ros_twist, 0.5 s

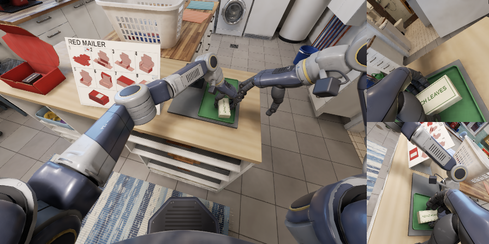R 399 -224 1112, 0 0 -100, 66 75 0, 78, tips 15 0 124, 21 93 125, 4 93 125, -13 94 122, -27 93 107. L 553 -199 933, 0 0 -100, 10 100 0, 52, tips 15 -12 125, 21 -81 126, 4 -78 126, -12 -79 122, -28 -81 110. Base. Head 0 54. Camera 107 -2 1427, 58 0 -81, 0 -100 0

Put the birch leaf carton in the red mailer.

right_twist: {linear: {x: 0.000, y: 0.000, z: 0.000}, angular: {x: 0.00, y: 0.00, z: 0.00}}
right_gripper: {position: 0.078}
right_thumb: {thumb_x: 0.000, thumb_y: 0.000, thumb_z: 0.000}
right_index: {index_x: 0.000, index_y: 0.000, index_z: 0.000}
right_middle: {middle_x: 0.000, middle_y: 0.000, middle_z: 0.000}
right_ring: {ring_x: 0.000, ring_y: 0.000, ring_z: 0.000}
right_little: {little_x: 0.000, little_y: 0.000, little_z: 0.000}
left_twist: {linear: {x: 0.000, y: -0.001, z: 0.020}, angular: {x: 0.00, y: 0.00, z: 0.00}}
left_gripper: {position: 0.046}
left_thumb: {thumb_x: 0.000, thumb_y: 0.003, thumb_z: 0.000}
left_index: {index_x: 0.000, index_y: 0.012, index_z: 0.000}
left_middle: {middle_x: 0.000, middle_y: 0.003, middle_z: -0.001}
left_ring: {ring_x: -0.001, ring_y: 0.010, ring_z: 0.000}
left_little: {little_x: 0.000, little_y: 0.013, little_z: 0.000}
cmd_vel: {linear: {x: 0.000, y: 0.000}, angular: {z: 0.000}}
head: {pan: 0.00, tilt: 0.00}
